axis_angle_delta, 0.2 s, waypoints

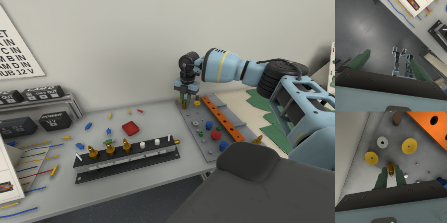R 551 -472 43, 0 0 -100, -93 -37 0, 22. L 399 290 291, 0 0 -100, 0 -100 0, 110. Base. Head -40 40. Camera 190 -54 440, 59 -49 -64, -64 -77 0

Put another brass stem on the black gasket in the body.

right position: 0.0 0.0 0.0; rotation: -0.01 0.04 1.00 0.5; gripper: 0.7
base: 0.0 0.0 0.0
